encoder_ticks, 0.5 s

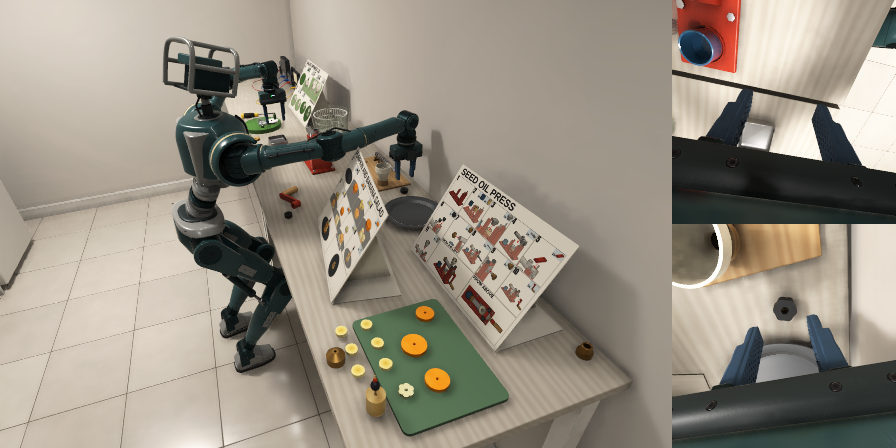R joints 100 35 -101 38 -81 94 -76, 612 -394 80, 0 0 -100, 98 -20 0, 46. L joints 120 51 -88 119 118 -102 -30, 345 187 193, 0 0 -100, -98 20 0, 62. Torso joints 300. Base. Camera -256 -1481 785, 38 74 -55, 87 -49 -5
3184,2441,903,2475,1125,3113,1184,46,3408,2626,1041,3399,3395,889,1704,62,300,0,0,2048

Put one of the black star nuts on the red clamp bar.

3180,2439,902,2472,1126,3108,1183,46,3408,2626,1041,3399,3396,888,1704,62,300,0,0,2048
